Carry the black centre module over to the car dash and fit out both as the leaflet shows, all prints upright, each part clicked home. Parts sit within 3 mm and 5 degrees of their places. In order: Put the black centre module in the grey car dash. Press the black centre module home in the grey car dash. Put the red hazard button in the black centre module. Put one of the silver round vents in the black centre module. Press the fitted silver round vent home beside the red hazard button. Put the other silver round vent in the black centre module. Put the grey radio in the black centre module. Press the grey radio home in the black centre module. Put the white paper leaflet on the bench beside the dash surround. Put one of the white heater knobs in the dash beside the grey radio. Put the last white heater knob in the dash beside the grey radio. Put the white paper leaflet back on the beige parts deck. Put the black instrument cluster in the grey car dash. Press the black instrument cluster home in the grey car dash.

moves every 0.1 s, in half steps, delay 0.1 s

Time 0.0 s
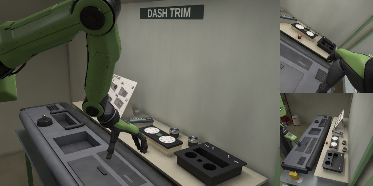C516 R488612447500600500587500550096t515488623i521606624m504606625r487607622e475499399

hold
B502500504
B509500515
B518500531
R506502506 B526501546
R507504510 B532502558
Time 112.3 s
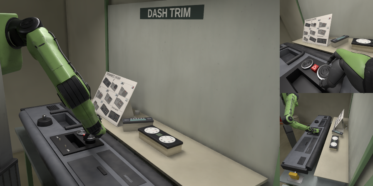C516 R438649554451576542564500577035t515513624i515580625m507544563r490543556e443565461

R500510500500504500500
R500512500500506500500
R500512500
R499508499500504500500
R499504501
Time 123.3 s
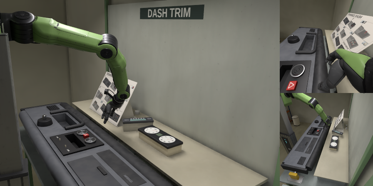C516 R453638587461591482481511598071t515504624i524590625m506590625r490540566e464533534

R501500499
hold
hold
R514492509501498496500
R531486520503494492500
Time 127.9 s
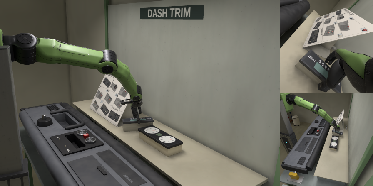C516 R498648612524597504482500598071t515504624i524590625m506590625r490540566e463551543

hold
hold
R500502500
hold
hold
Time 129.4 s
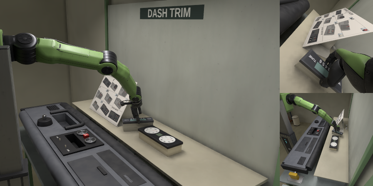C516 R498648612524597505483500598048t515516624i524579625m506579625r490540563e463552543

R499484501496486501500r500500497
R500472503494478503500r500500497
R500464503494472503500
R501456504496468501500i498483497r500501497
R504454504499466501500
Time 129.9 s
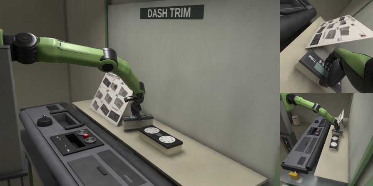C516 R498641613521598505462503593048t516515625i524578625m507579625r490541558e462548546

R504452504503466500500
R504450504504468501500r500501499
R503448503506468500500
R500446500506466500500
R499446496503468500500r500501499
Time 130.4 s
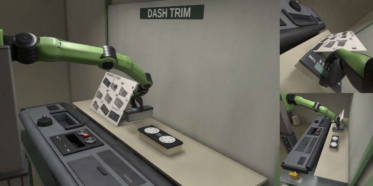C516 R499628614518597515436500577048t516515625i524578625m507579625r490542556e461546549

R497446494501470499500
R497454494500476500500
R497464494501484501500
R499480496499492501500
hold
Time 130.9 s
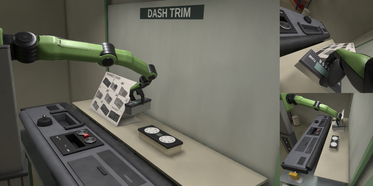C516 R499619613514597519423499563048t516515625i524578625m507579625r490543556e461544551

hold
hold
R497496497 B499500500
B493500502
R499496499501500499500 B482500505
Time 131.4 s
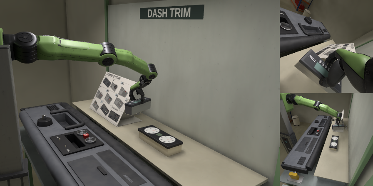C516 R499619613514597518422499563048t516515625i524578625m507579625r490543556e461543551

B470500510
B458499513
B448499516
B441499517
B437499518
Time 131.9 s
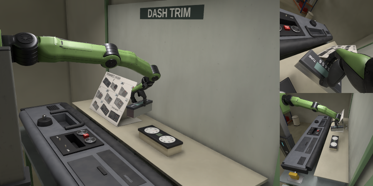C516 R502618598513597519419500559048t516515625i524578625m507579625r490543556e467543535

B436499519
B437499518
B441499517
B448499515
R497496500500500500500 B457499513
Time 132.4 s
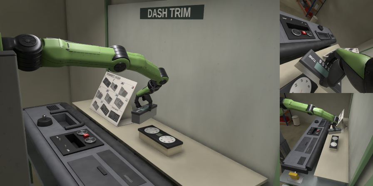C516 R508618580512597520416499554048t516515625i524578625m507578625r490543556e476543517

B468500509
R496498504 B481500504
hold
hold
hold
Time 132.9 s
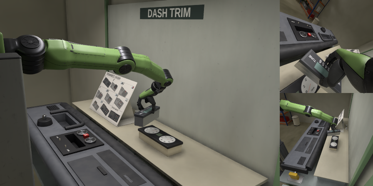C516 R511618572511597521415499552048t516515625i524578625m507578625r490543556e481543507

hold
hold
R486498497500492500500
R469504502500484500500
R449508508499476499500
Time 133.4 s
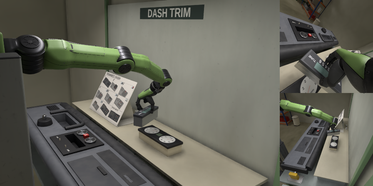C516 R508619573510597521413499548048t516515625i524578625m507578625r490543556e481543507

R438510508499470499500
R429512505500466500500
R426512502500466500500
R424512502500466500500
R419510503500464500500
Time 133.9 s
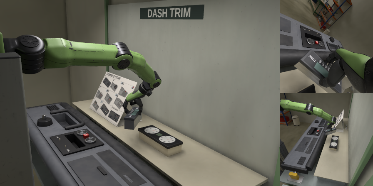C516 R491623575505597522402500522048t516515625i524578625m507578625r490543556e479540511

R414510500500464500500
R411510497501464501500
R407510493501464501500
R404508490500466503500
R401506487500468503500
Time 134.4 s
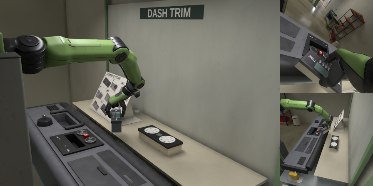C516 R464627574496597523401499485048t516515625i524578625m507578625r490543556e473534519

R398506484500468503500
R400504480500470503500
R400504474500472503500
R403504469500474503500
R407502465501476501500
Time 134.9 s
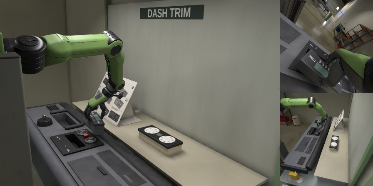C516 R437630569488597520409497459048t516515625i524578625m507578625r490543556e466528526

R413504462503480500500
R421504462501484499500
R437506464501486499500
R452504471501490499500
R469504480501494499500
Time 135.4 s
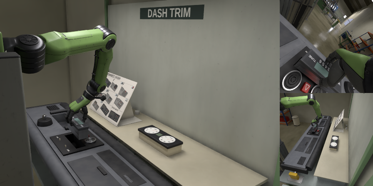C516 R420631560486597520416499446048t516515625i524578625m507578625r490543556e461524531

R482502487501496499500
R490500493
hold
hold
hold
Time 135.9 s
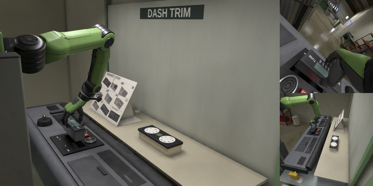C516 R416632558487597520417501444048t516515625i524578625m507578625r490543556e459523532

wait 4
R501500499
R504502499501500501500
hold
hold
hold
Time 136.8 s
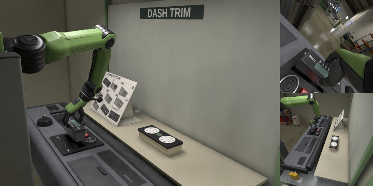C516 R417632557486597521417500444048t516515625i524578625m507578625r490543556e460523531

hold
hold
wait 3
R500500500
R500508500e499512501
R499522501e499526501
